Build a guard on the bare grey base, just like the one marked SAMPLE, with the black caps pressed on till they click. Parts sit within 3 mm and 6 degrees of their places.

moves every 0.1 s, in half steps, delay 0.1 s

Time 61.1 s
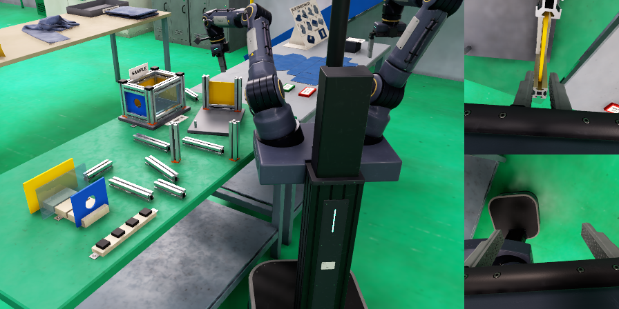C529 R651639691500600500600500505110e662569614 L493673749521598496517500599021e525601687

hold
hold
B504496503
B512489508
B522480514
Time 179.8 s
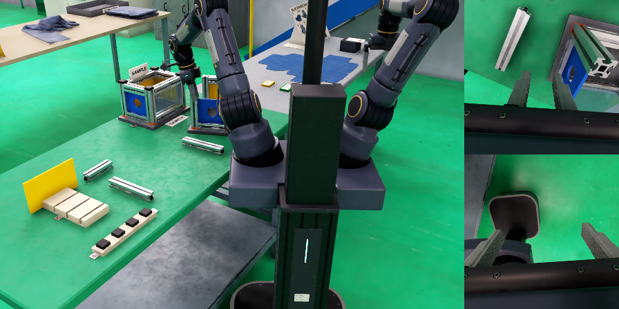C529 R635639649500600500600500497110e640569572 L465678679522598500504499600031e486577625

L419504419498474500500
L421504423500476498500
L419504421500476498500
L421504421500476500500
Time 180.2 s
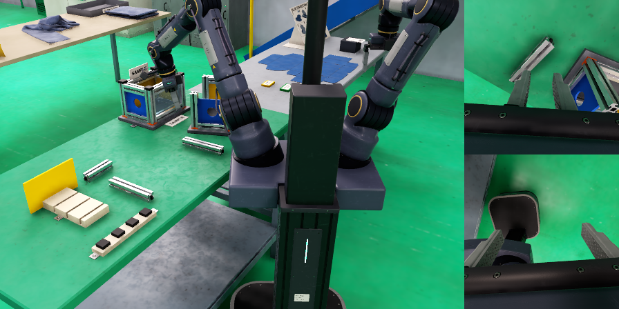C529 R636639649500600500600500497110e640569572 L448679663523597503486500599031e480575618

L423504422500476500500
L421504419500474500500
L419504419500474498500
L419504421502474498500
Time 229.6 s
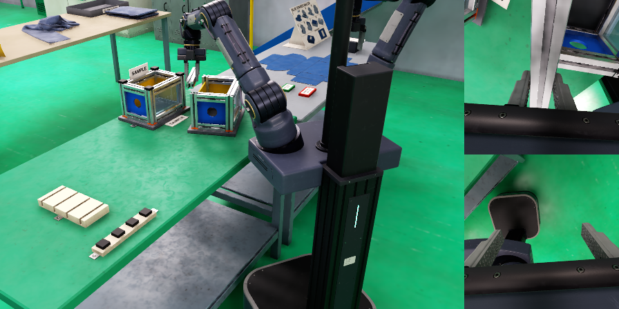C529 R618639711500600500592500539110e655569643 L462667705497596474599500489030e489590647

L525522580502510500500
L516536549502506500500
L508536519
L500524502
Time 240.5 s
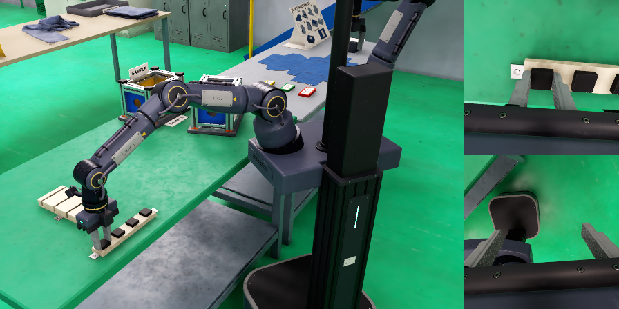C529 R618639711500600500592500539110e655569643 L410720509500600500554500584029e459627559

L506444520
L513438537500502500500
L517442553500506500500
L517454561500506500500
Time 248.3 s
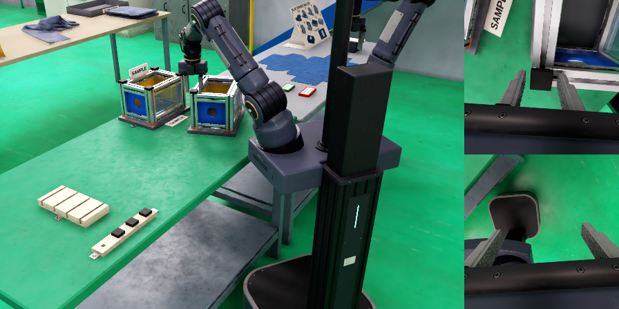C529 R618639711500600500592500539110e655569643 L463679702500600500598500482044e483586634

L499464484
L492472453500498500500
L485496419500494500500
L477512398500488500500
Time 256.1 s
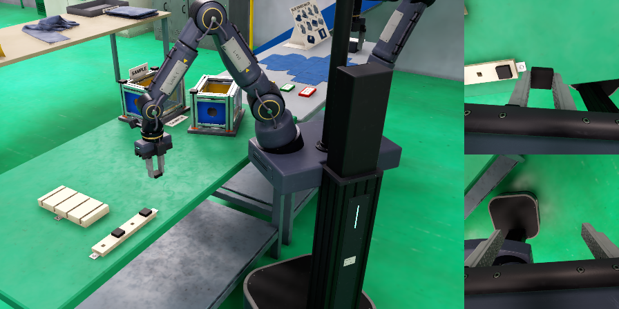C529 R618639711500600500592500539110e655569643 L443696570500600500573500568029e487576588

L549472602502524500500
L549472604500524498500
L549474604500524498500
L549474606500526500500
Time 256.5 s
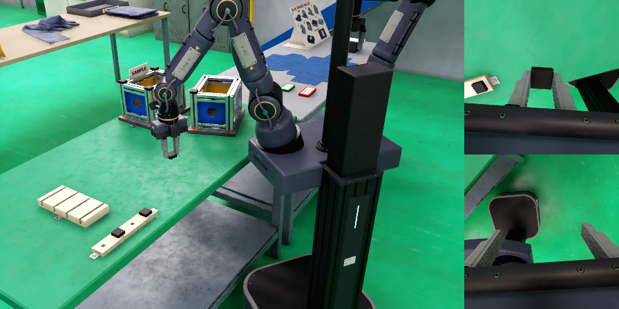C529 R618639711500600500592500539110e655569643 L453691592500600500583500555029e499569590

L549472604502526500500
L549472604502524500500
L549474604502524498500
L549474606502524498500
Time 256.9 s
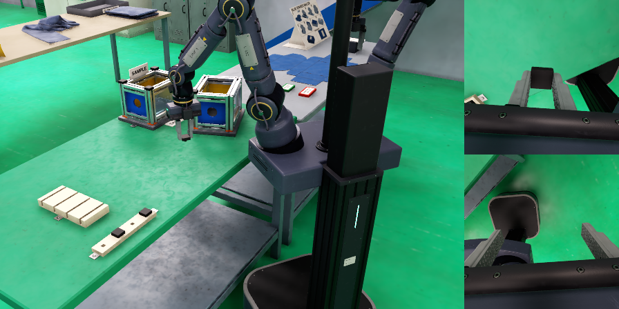C529 R618639711500600500592500539110e655569643 L464685616500600500593500537029e507567588

L547474602502524500500
L549474604500524500500
L549474604500524500500
L549474606502526498500
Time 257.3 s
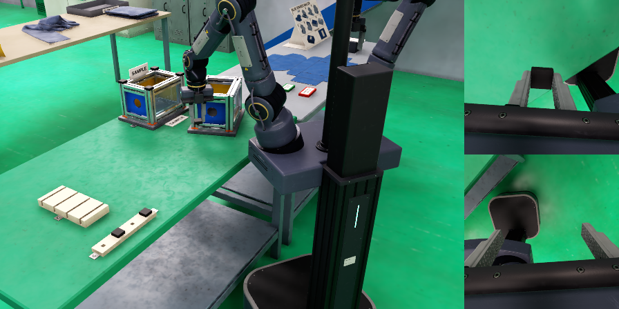C529 R618639711500600500592500539110e655569643 L473680635500600500597501523029e505568588

L547474604502526498500
L549474606502524498500
L549474604500524500500
L547474602500524500500
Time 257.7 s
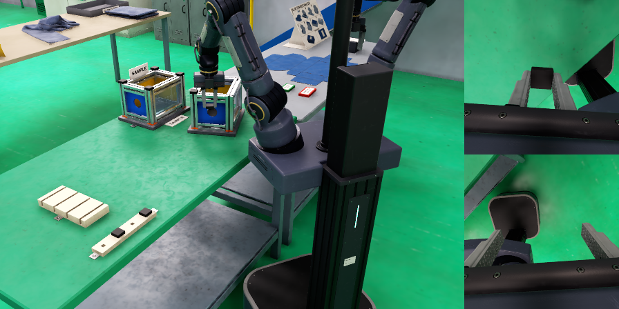C529 R618639711500600500592500539110e655569643 L484674660500600500600500503029e494571599

L547474602502524500500e460524568
L547474602502522500500
L547476598502518500500
L546480592502512500500
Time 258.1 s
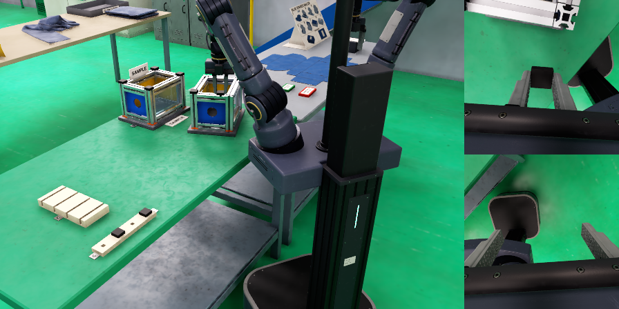C529 R618639711500600500592500539110e655569643 L492670679500600500599500488029e488574610

L534494567502506500500
L522506544
L510508519
L503502506500500500500
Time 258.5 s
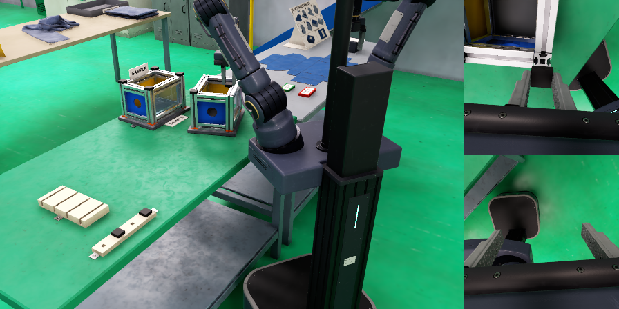C529 R618639711500600500592500539110e655569643 L500668694500600500598500482029e486579623

L500498498
hold
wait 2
L498500496
hold
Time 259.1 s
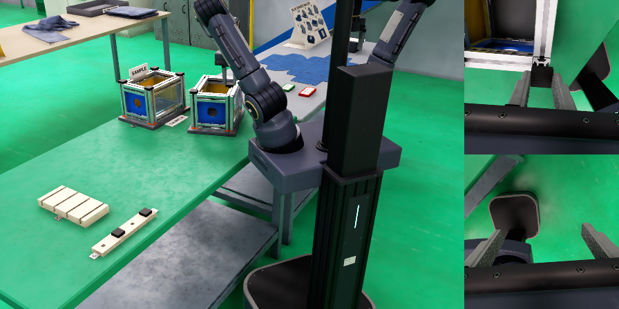C529 R618639711500600500592500539110e655569643 L500668695500600500598500482029e486579624

hold
hold
L500516498
L502532498500502500500
L502536496
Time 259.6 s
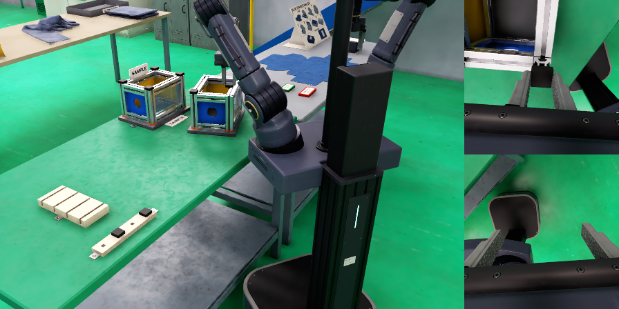C529 R618639711500600500592500539110e655569643 L500670695500600500598500482029e486579624

L502528496
L500522498
L500522498
L500520498
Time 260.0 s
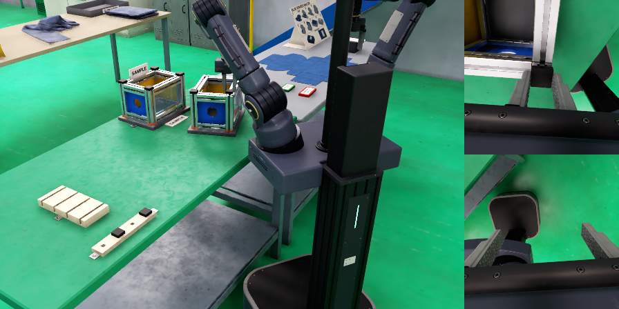C529 R618639711500600500592500539110e655569643 L500676695500600500598500482029e485581627

L500516498
L500514498
hold
hold
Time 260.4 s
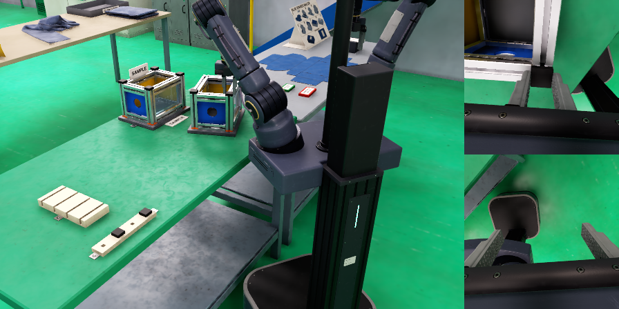C529 R619639711500600500592500539110e655569643 L500678695500600500598500481029e484582628

L500508496
L500502496500500500515
hold
L500500498
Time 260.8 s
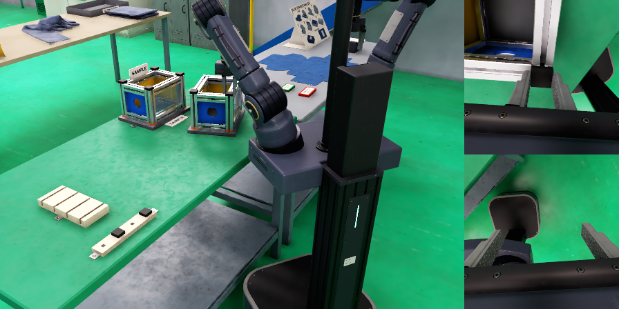C529 R618639711500600500592500539110e655569643 L500678695500600500598500481029e484582628

hold
hold
hold
hold
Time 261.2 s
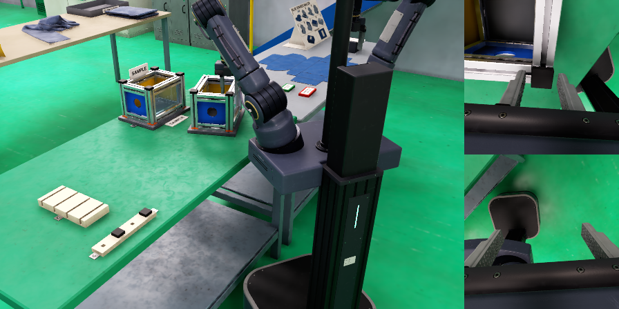C529 R618639711500600500592500539110e655569643 L500678695500600500598500481044e484582628

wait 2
L499480494500500500506
L495466484
L482472453500496500500
L467498423500492500500
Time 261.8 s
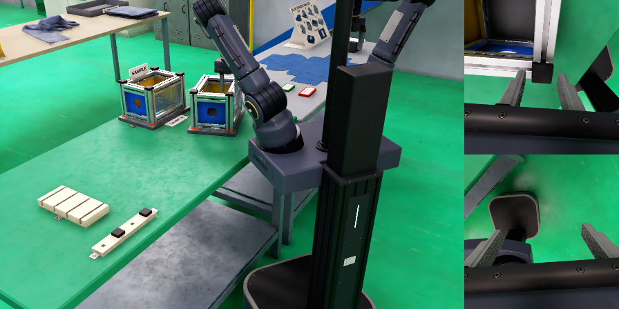C529 R618639711500600500592500539110e655569643 L499675694500600500598500481044e485580625

L457514403500486500500
L455522398500480500500
L455526396500476500500
L457526397500474500500
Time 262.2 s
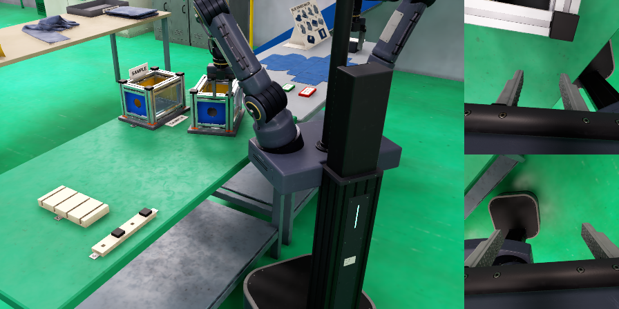C529 R618639711500600500592500539110e655569643 L490677673500600500600500493050e489574607

L457524397500474500500
L455524396500474500500
L455526396498474500500
L457526397498474500500
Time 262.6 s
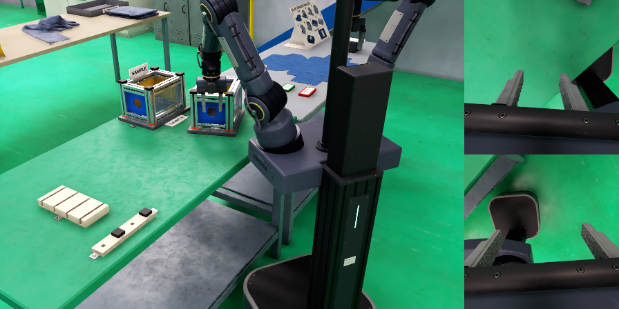C529 R618639711500600500592500539110e655569643 L481683653500600501599500511050e495570596

L457524397500472500500
L455524396500472500500
L455526396500474500500
L457526397498476502500
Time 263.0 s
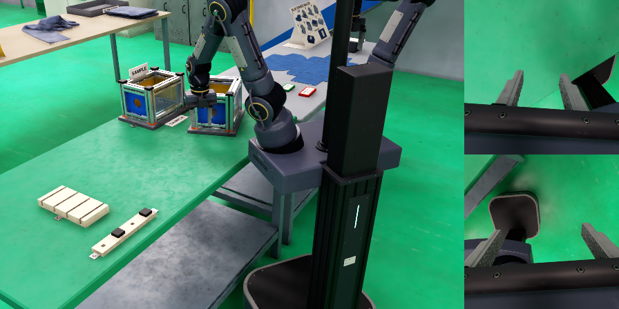C529 R618639711500600500592500539110e655569643 L473687634500600501596499529050e500569591

L455526396498474502500
L455524398500474500500
L455524398500474500500
L455524400498474500500
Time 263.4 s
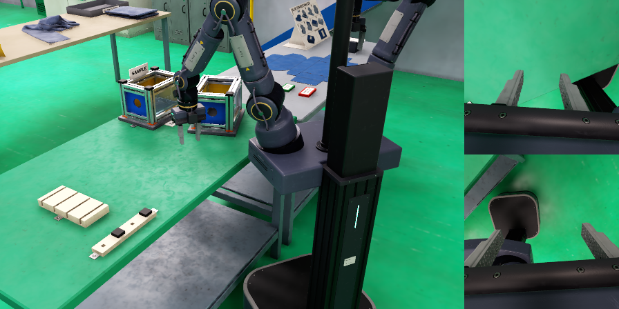C529 R618639711500600500592500539110e655569643 L463694611501600501588499547050e499569590

L455526398498472500500
L455526398500472502500
L457524397500474502500
L457524397498474500500e454528480
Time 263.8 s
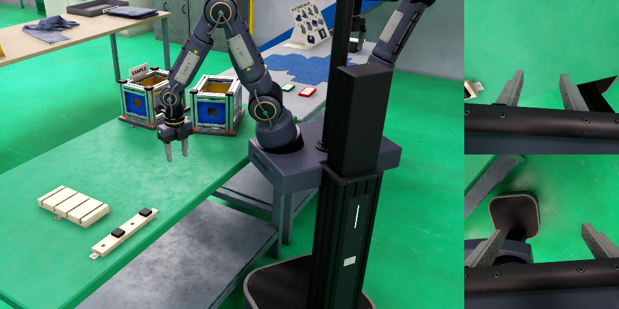C529 R618639711500600500592500539110e655569643 L453699590500600501577499564050e491573590

L457526397498474500500
L457526399500474500500
L457524399500476502500
L457524399498476502500
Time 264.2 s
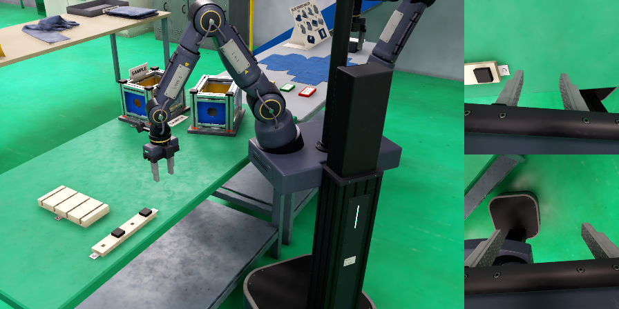C529 R618639711500600500592500539110e655569643 L445704571500600500566499575050e483579585

L459526403498480500500
L462528411500486500500
L472528436
L482526459
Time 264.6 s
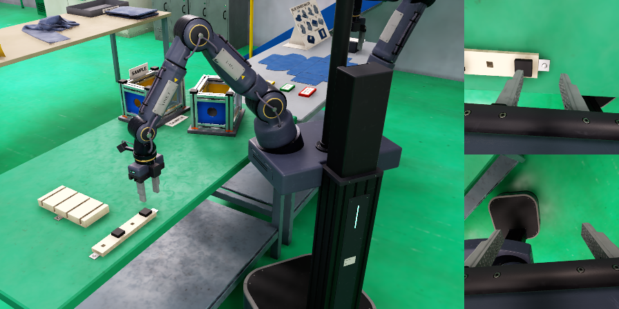C529 R618639711500600500592500539110e655569643 L436710550500600501554499584050e473590576

L492516483
hold
hold
hold
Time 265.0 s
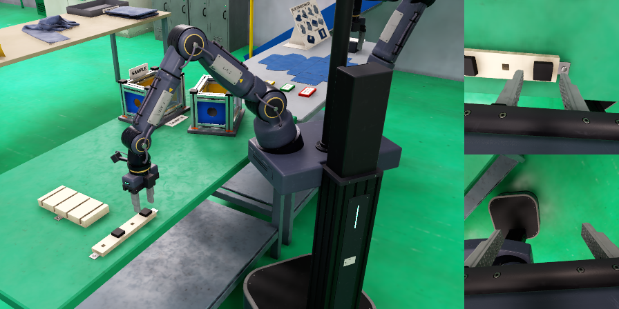C529 R618639711500600500592500539110e655569643 L434713546500600500554500584050e471592575

L502500500500498500500
L502502500
L502514502
L502526504
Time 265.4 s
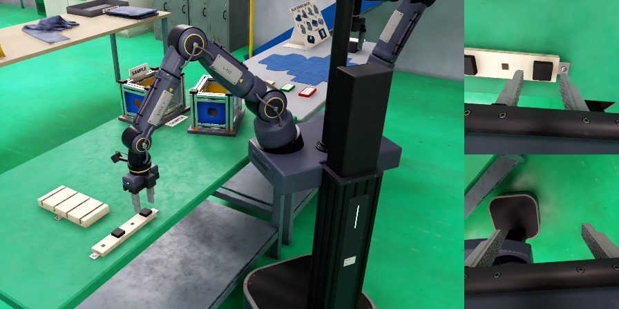C529 R618639711500600500592500539110e655569643 L434713546500600500553500585050e471592575

L502530502498500500500
L502526500
L502514500
hold
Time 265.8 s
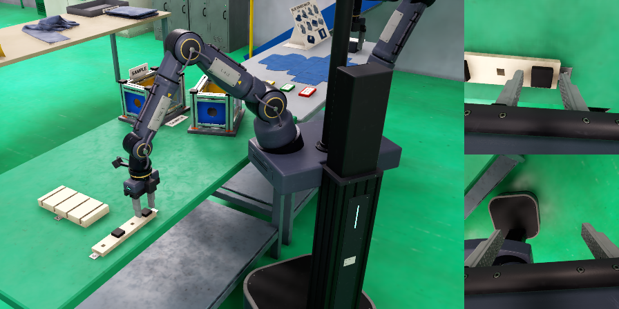C529 R618639711500600500592500539110e655569643 L434719547500600500553500585050e469595574

hold
L502498500500500500470
hold
hold
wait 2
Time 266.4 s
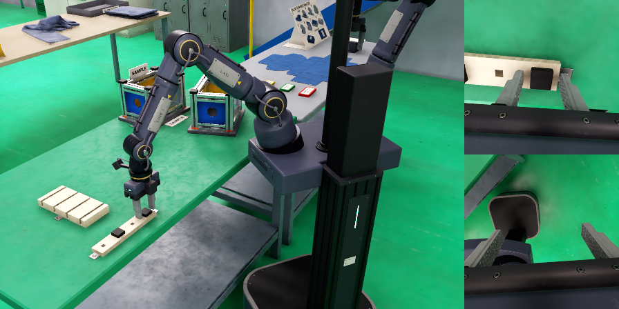C529 R618639711500600500592500539110e655569643 L434720547500600500553500585036e469596574

hold
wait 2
L502496500
L502482500
L502466504
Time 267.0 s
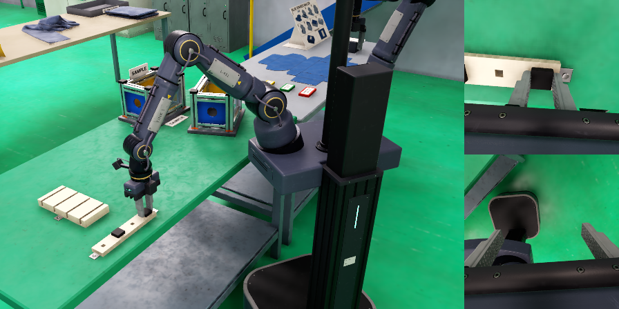C529 R618639711500600500592500539110e655569643 L434720547500600500553500585029e469596574

L508450517
L513440533500502500500
L520442548500504500500
L523454552500504500500
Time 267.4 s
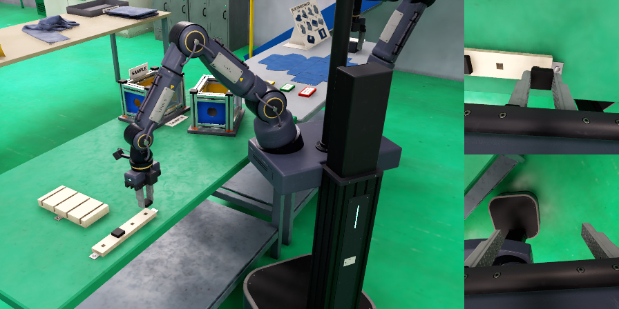C529 R618639711500600500592500539110e655569643 L436711550500600499554500584029e473589578

L520470544502504500500
L515482535502504500500
L508492519
L503496506500502500500
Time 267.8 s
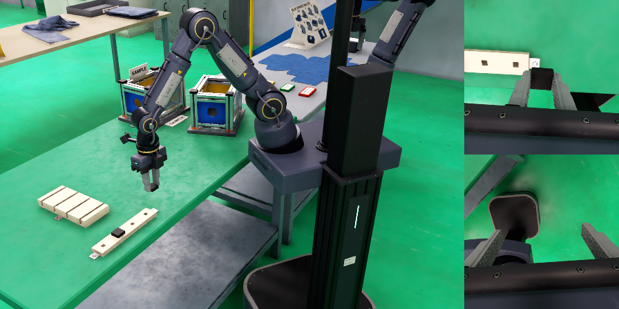C529 R618639711500600500592500539110e655569643 L439704559500600500556500583029e480582582

hold
hold
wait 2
L502500502
hold
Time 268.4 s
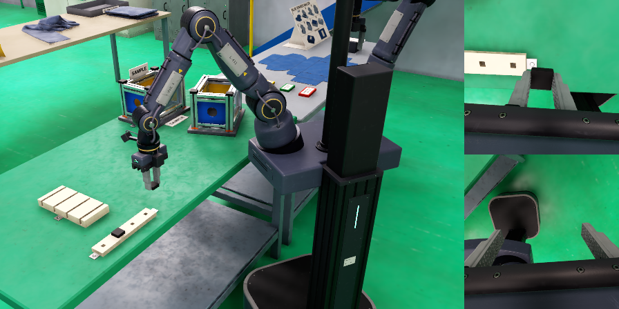C529 R618639711500600500592500539110e655569643 L439703560500600500557500582029e480582583

hold
L502498500
hold
L504498504
L510492517500502500500
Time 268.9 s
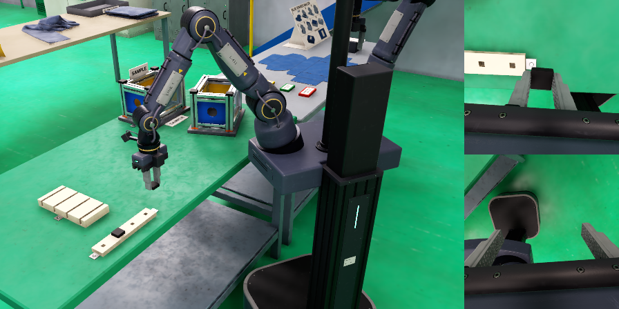C529 R618639711500600500592500539110e655569643 L440703560500600500557500582029e480582583

L515484539500506500500
L524478564500512500500
L533476583500516500500
L539474597500518500500
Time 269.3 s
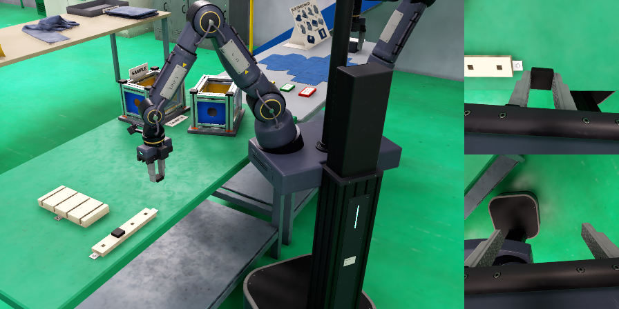C529 R618639711500600500592500539110e655569643 L443700570500600500562500579029e484578586

L541472605500520500500
L539472607502520498500
L539474603502520498500
L539474603500520500500
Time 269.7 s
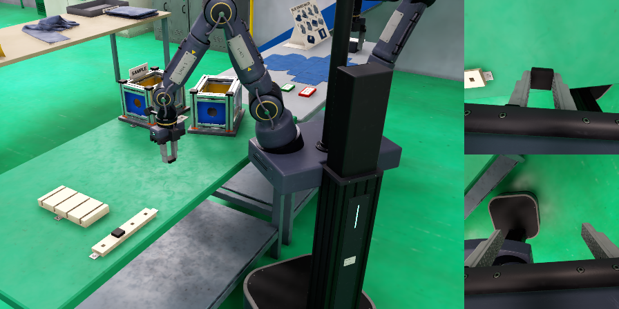C529 R618639711500600500592500539110e655569643 L451695591500600500572500570029e494572590

L541474605500520500500
L541474603502518500500
L541474603502518500500
L539474603502520500500
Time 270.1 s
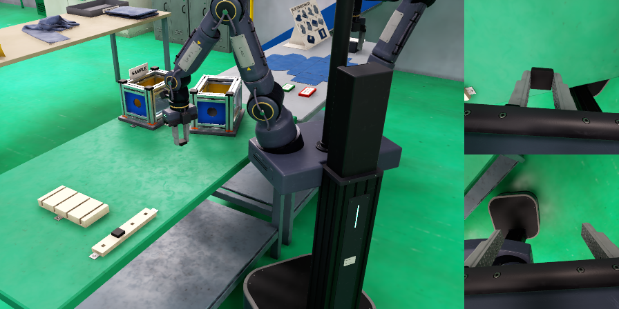C529 R618639711500600500592500539110e655569643 L459690612500600500581501559029e500569590

L539474605500520498500
L539476605500520498500
L539476605502520500500
L539474603502520500500
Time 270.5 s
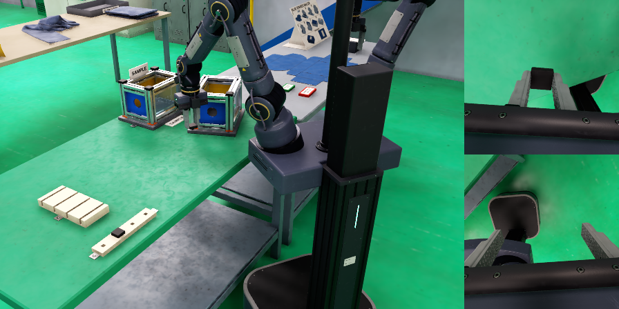C529 R618639711500600500592500539110e655569643 L468684637500600499589500545029e499569592

L539474601502520500500
L541474605500520500500
L541474605500520500500
L539474605502520500500
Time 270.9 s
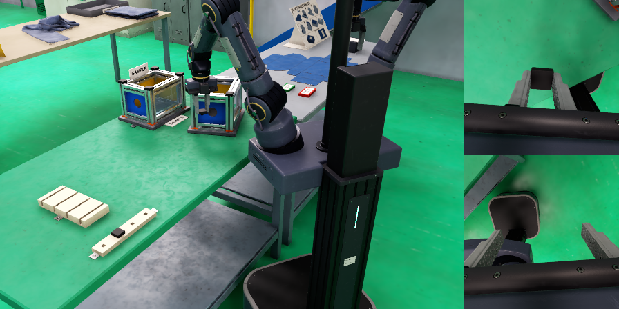C529 R618639711500600500592500539110e655569643 L475679655500600499594501534029e494571597

L539474603502520498500e463522555
L539474601502518498500
L539474603500518500500
L539474603500520502500
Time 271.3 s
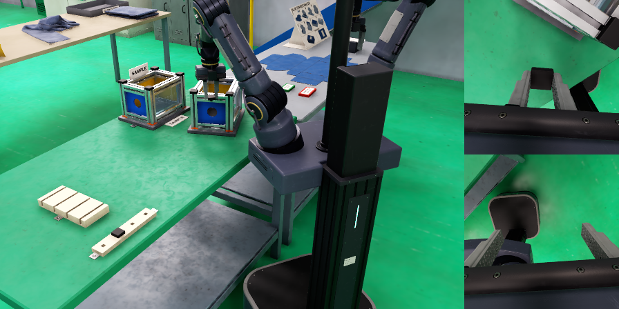C529 R618639711500600500592500539110e655569643 L483674677500600500598500521029e487575608

L541476601502520500500
L541474603502520500500
L539474603502520500500
L539474605500520500500
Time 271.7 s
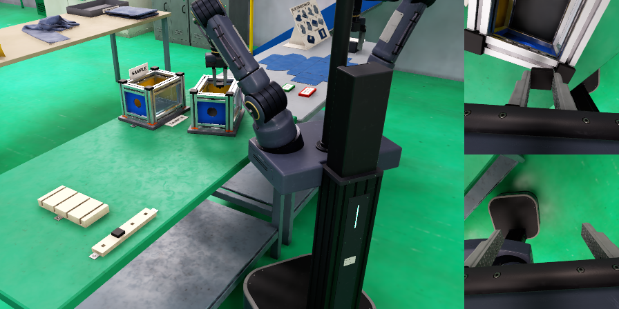C529 R618639711500600500592500539110e655569643 L492668701500600500600500505029e484582628

L541474605500520500500
L541474603502520500500
L539476599502518500500
L539478603502518500500
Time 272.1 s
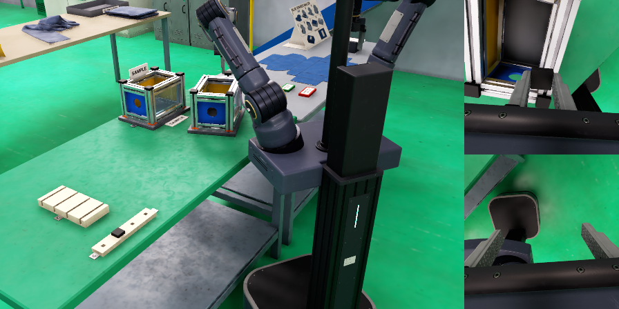C529 R618639711500600500592500539110e655569643 L499664720501600500600499493029e487588642

L539488603502516502500
L537504599502512502500
L532520586
L521532556502502500500
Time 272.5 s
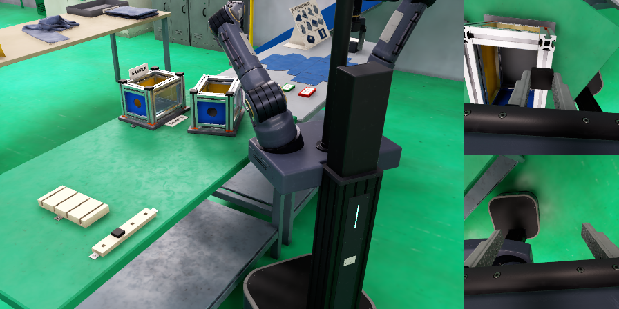C529 R618639711500600500592500539110e655569643 L508664743500600499598500483029e499603665

L510534527502502500500
L501522506
L500508500
hold
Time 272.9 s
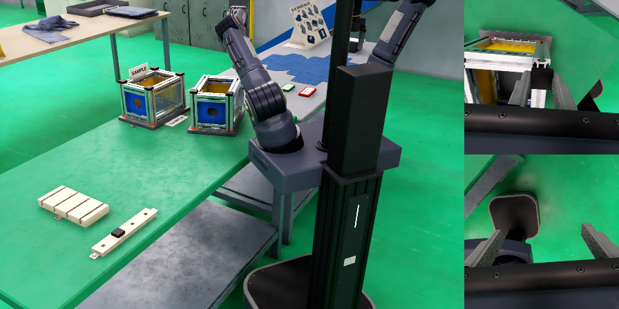C529 R618639711500600500592500539110e655569642 L509669747500600500598500482029e501607669

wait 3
L498498496
hold
L498498496
hold
hold
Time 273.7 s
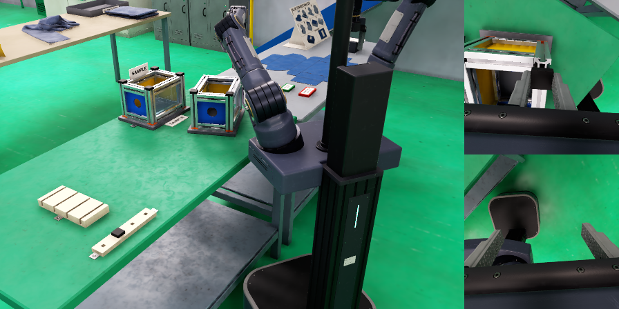C529 R618639711500600500592500539110e655569643 L509669747500600500598500482029e501607669

hold
L500518496e490512505
L502536496
L500540496
L500532496
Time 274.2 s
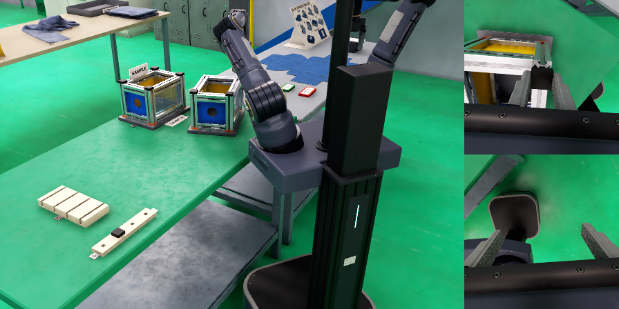C529 R618639711500600500592500539110e655569643 L509673747500600500598500482029e499608669

L500526498
L500522498
L500520498
L500518496
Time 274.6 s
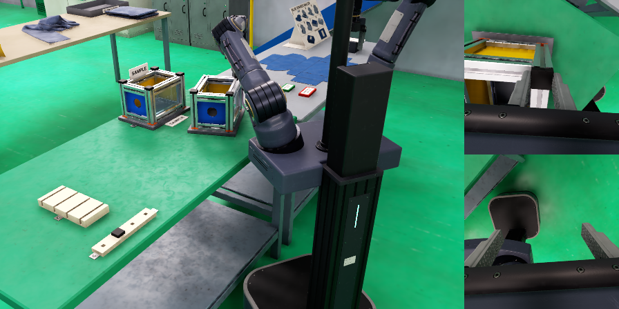C529 R618639711500600500592500539110e655569643 L509679747500600500598500482029e498610669

hold
hold
L498514498
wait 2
L500508496
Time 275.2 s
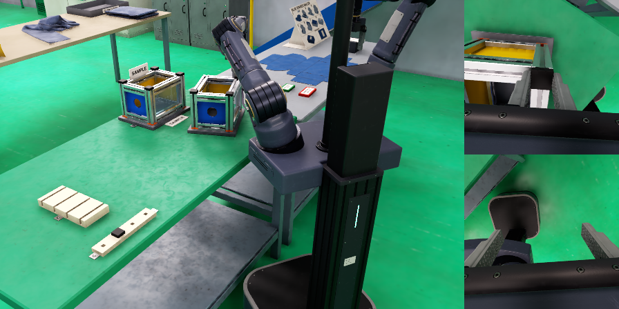C529 R619639711500600500592500539110e655569643 L509679746500600500598500482029e498610669

L500502496500500500515
hold
hold
hold
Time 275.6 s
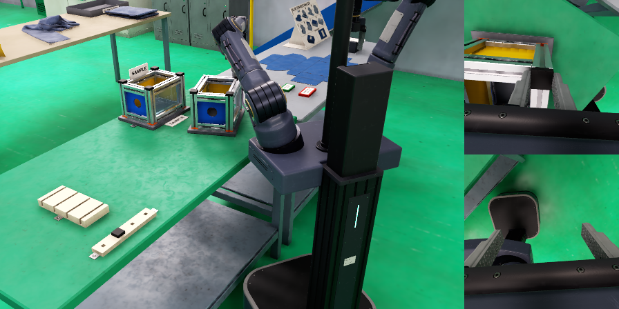C529 R618639711500600500592500539110e655569643 L509679746500600500598500482031e498610669

L498498498
hold
L500496498
hold
